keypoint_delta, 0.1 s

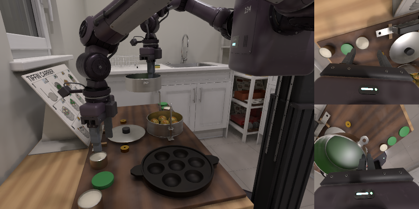R -27 119 760, 0 100 0, 43 0 90, 4. L -157 249 440, 1 100 0, 14 0 99, 66. Base. Camera 1115, -1 31 95, 100 2 0

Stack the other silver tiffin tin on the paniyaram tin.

R537478466503499503499499495 L488505487498500499501499498 B500500500
